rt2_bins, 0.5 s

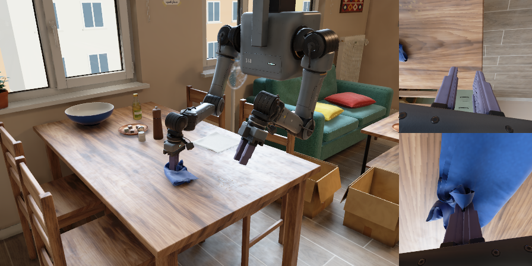R 497 -107 22, 4 -9 -99, 93 36 0, 4. L 449 248 172, 42 -11 -90, 27 96 0, 26. Base. Camera 1178 957 658, -57 -74 -36, -79 62 -2

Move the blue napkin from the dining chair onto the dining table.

0 128 128 128 128 128 128 148 128 128 128 128 128 128 184 128 128 128
